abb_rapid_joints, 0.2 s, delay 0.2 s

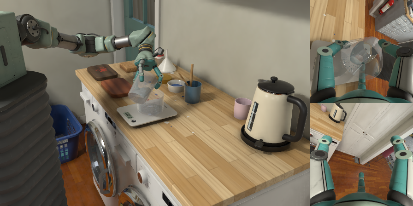R joints -49 52 91 137 -78 62 -131, 303 -399 392, 87 46 -17, 49 -86 16, 142, tips 0 -82 147, 71 41 147, -71 41 147. L joints 13 65 1 93 145 -100 127, 440 386 151, 26 -75 -60, -11 -64 76, 76, tips 0 53 146, 36 -17 146, -41 -20 146. Torso joints 443. Camera 784 -641 624, -26 85 -45, 96 29 0
T_ROB_R: MoveAbsJ [-48.8,52.0,91.1,137.1,-78.3,62.2,-131.3], vmax, fine, tool0;
T_ROB_R: g_MoveTo 142.1;
T_ROB_R: Set_thumb [0.0,-81.8,146.7];
T_ROB_R: Set_index [70.7,40.8,146.7];
T_ROB_R: Set_middle [-70.7,40.8,146.7];
T_ROB_L: MoveAbsJ [13.2,65.1,0.6,92.9,144.6,-99.6,127.4], vmax, fine, tool0;
T_ROB_L: g_MoveTo 76.3;
T_ROB_L: Set_thumb [0.0,52.6,146.1];
T_ROB_L: Set_index [36.0,-17.2,145.7];
T_ROB_L: Set_middle [-41.2,-20.4,146.0];
Set_torso [443.0];

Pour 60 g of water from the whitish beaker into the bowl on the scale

T_ROB_L: MoveAbsJ [13.3,65.5,0.6,93.7,143.6,-99.2,127.7], vmax, fine, tool0;
T_ROB_L: g_MoveTo 61.7;
T_ROB_L: Set_thumb [0.0,26.6,142.0];
T_ROB_L: Set_index [14.8,-0.5,137.7];
T_ROB_L: Set_middle [-13.2,5.6,134.0];
